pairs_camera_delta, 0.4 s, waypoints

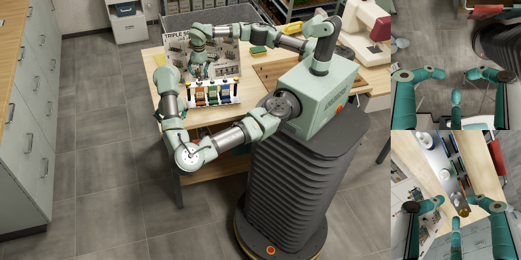R 24 -285 1678, 4 67 74, -75 52 -42, 51, tips 0 -33 147, 29 16 147, -29 17 146. L -83 -15 1260, 5 67 74, 73 -53 44, 44, tips 0 30 132, 26 -15 133, -26 -15 133. Base. Camera 1231, -4 -67 -74

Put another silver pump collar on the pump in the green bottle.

R: position x=+141 y=-35 z=+8 rotation rx=-0.8 ry=-10.3 rz=-10.9 grip=-1 thumb thumb_x=+0 thumb_y=+0 thumb_z=+0 index index_x=+1 index_y=+0 index_z=+0 middle middle_x=-1 middle_y=+0 middle_z=+0 | L: position x=+0 y=-1 z=+0 rotation rx=-0.1 ry=-0.1 rz=+0.0 grip=-1 thumb thumb_x=+0 thumb_y=+0 thumb_z=+0 index index_x=+0 index_y=+0 index_z=+0 middle middle_x=+0 middle_y=+0 middle_z=+0 | base forward=+0 left=+0 turn_left=+0.0
